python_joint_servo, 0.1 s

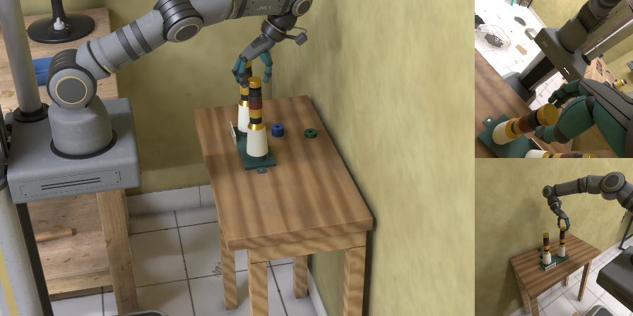R joints 3 59 38 53 -18 111 -156, 476 114 231, -1 1 -100, -100 -7 1, 42, tips 13 12 104, 21 67 105, 6 66 105. Torso joints 590. Base. Camera 172 -1542 1129, 13 82 -55, 98 -18 -5
arm.servo_j([0.056, 1.033, 0.661, 0.922, -0.311, 1.937, -2.730])
arm.gripper.move(0.042)
arm.move_thumb(0.013, 0.012, 0.104)
arm.move_index(0.021, 0.067, 0.105)
arm.move_middle(0.006, 0.066, 0.105)
torso.move(0.590)
base.move(0.000, 0.000, 0.000)

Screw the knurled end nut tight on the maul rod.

arm.servo_j([0.047, 1.035, 0.657, 0.919, -0.321, 1.943, -2.733])
